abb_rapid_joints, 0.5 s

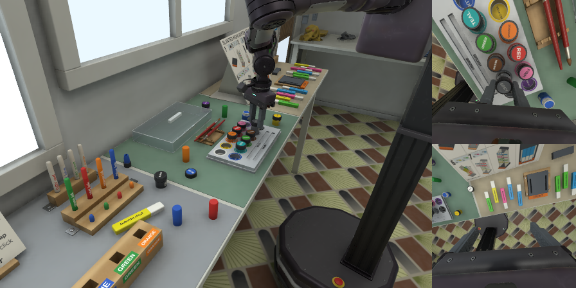R joints 140 42 -121 121 -77 33 156, 406 -179 358, 0 0 -100, 11 -99 0, 110. L joints 81 63 -113 118 -64 -18 35, 349 258 63, 0 0 -100, 96 -29 0, 34. Torso joints 801. Base. Camera -118 1073 529, 53 -67 -52, -77 -64 4
T_ROB_R: MoveAbsJ [140.2,42.4,-121.0,120.8,-76.8,32.7,155.9], vmax, fine, tool0;
T_ROB_R: g_MoveTo 110.0;
T_ROB_L: MoveAbsJ [81.1,62.7,-113.1,117.8,-64.0,-17.8,34.9], vmax, fine, tool0;
T_ROB_L: g_MoveTo 33.8;
Set_torso [801.4];
Set_base [0.0,0.0,0.0];

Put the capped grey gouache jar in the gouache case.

T_ROB_L: MoveAbsJ [78.1,61.5,-113.9,114.7,-60.1,-18.7,32.3], vmax, fine, tool0;
T_ROB_L: g_MoveTo 48.8;
Set_base [0.1,0.1,0.0];
